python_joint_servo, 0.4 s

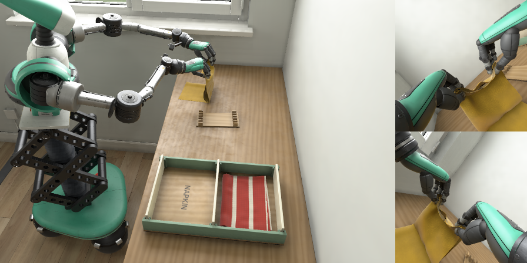R joints 84 21 -83 83 6 -55 78, 711 16 155, 59 8 -80, 80 11 59, 0, tips 16 36 124, 22 49 125, 5 47 125, -13 47 122, -27 49 110. L joints 93 34 -93 57 -26 21 110, 760 114 154, 44 -40 -80, -59 55 -60, 0, tips 16 -48 121, 21 -58 126, 3 -55 125, -13 -50 121, -28 -51 109. Torso joints 212. Base. Camera 341 -1290 975, 19 73 -66, 97 -24 0
right.servo_j([1.470, 0.370, -1.444, 1.451, 0.106, -0.958, 1.366])
right.gripper.move(0.000)
right.move_thumb(0.016, 0.036, 0.124)
right.move_index(0.022, 0.049, 0.125)
right.move_middle(0.005, 0.047, 0.125)
right.move_ring(-0.013, 0.047, 0.122)
right.move_little(-0.027, 0.049, 0.110)
left.servo_j([1.618, 0.594, -1.617, 0.992, -0.448, 0.367, 1.922])
left.gripper.move(0.000)
left.move_thumb(0.016, -0.048, 0.121)
left.move_index(0.021, -0.058, 0.126)
left.move_middle(0.003, -0.055, 0.125)
left.move_ring(-0.013, -0.050, 0.121)
left.move_little(-0.028, -0.051, 0.109)
torso.move(0.212)
base.move(0.000, 0.000, 0.000)

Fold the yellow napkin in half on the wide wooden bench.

right.servo_j([1.482, 0.361, -1.431, 1.358, 0.128, -0.869, 1.328])
right.move_thumb(0.021, 0.074, 0.103)
right.move_index(0.018, 0.025, 0.113)
right.move_middle(0.005, 0.036, 0.119)
left.servo_j([1.614, 0.472, -1.594, 0.818, -0.439, 0.395, 1.906])
left.move_thumb(0.021, -0.077, 0.103)
left.move_index(0.020, -0.033, 0.115)
left.move_middle(0.005, -0.044, 0.120)
left.move_ring(-0.013, -0.049, 0.122)
